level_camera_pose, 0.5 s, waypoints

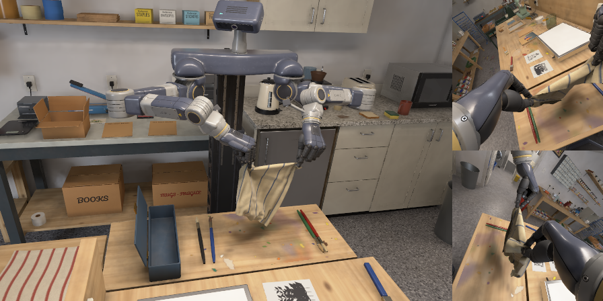R 90 490 907, 21 98 4, 97 -20 -15, 0, tips 15 42 125, 16 56 127, 7 45 63, -10 43 56, -22 42 51. L 272 498 950, -25 97 -5, -20 0 98, 0, tips 14 -39 125, 17 -51 126, 6 -45 63, -10 -43 56, -22 -42 51. Base. Camera 777, 2 44 90, 100 -5 0
R522623477521598504597480485000t500500500i500500500m500500500r500500500l500500500 L568624487475597495480500598000t500500500i500500500m500500500r500500500l500500500 B500500500

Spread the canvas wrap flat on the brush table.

R518627492521598504597480485000t501512496i503482494m500500501 L565626500475597495480500598000t502484495i502513495m500500501
